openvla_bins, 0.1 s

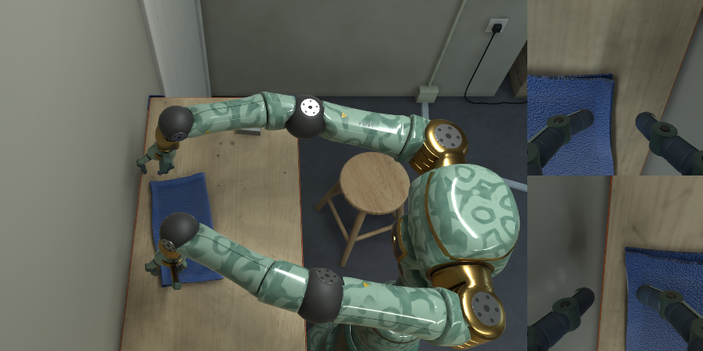R -233 -9 1180, -40 51 76, 90 6 44, 22, tips 0 -17 96, 0 17 97. L -189 185 1073, -29 52 80, -94 1 -34, 22, tips 0 17 96, 0 -17 97. Camera 1088, 1 -49 -87

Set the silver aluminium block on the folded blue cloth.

128 128 128 128 128 128 68 128 128 128 128 128 128 128 128 128 128 128 128 68 128 128 128 128 128 128
